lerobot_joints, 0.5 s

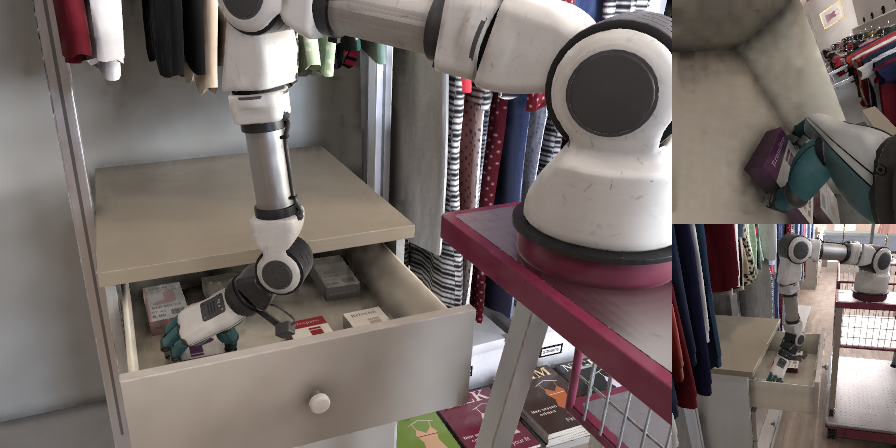R joints 52 74 0 112 -21 -54 -41, 649 -510 20, 5 -46 -89, 100 0 5, 64, tips 14 7 124, 21 86 126, 4 86 125, -12 87 122. Camera 727 372 625, -30 -87 -40, -94 33 -1
{"j1.pos": 52.0, "j2.pos": 74.4, "j3.pos": -0.3, "j4.pos": 112.4, "j5.pos": -20.6, "j6.pos": -53.8, "j7.pos": -41.3, "grip.pos": 67, "thumb_x.pos": 14.0, "thumb_y.pos": 7.1, "thumb_z.pos": 124.3, "index_x.pos": 20.7, "index_y.pos": 85.6, "index_z.pos": 125.6, "middle_x.pos": 4.0, "middle_y.pos": 86.3, "middle_z.pos": 125.2, "ring_x.pos": -12.3, "ring_y.pos": 86.6, "ring_z.pos": 121.7}

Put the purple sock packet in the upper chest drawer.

{"j1.pos": 51.9, "j2.pos": 74.9, "j3.pos": -0.3, "j4.pos": 112.0, "j5.pos": -20.6, "j6.pos": -54.0, "j7.pos": -41.3, "grip.pos": 91, "thumb_x.pos": 14.1, "thumb_y.pos": -9.2, "thumb_z.pos": 124.3, "index_x.pos": 20.8, "index_y.pos": 102.4, "index_z.pos": 125.5, "middle_x.pos": 3.9, "middle_y.pos": 101.8, "middle_z.pos": 125.3, "ring_x.pos": -12.5, "ring_y.pos": 101.0, "ring_z.pos": 121.7}
